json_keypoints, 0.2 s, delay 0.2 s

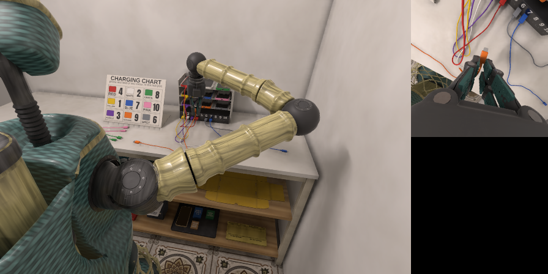R 626 -272 929, 9 4 -100, 27 -96 -1, 11. Base. Camera -329 -453 1392, 84 11 -54, 15 -99 3
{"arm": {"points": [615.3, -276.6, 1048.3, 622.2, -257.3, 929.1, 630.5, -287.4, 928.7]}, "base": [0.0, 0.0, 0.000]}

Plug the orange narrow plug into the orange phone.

{"arm": {"points": [691.1, -289.2, 1012.0, 704.7, -277.8, 892.9, 705.8, -299.7, 892.9]}}
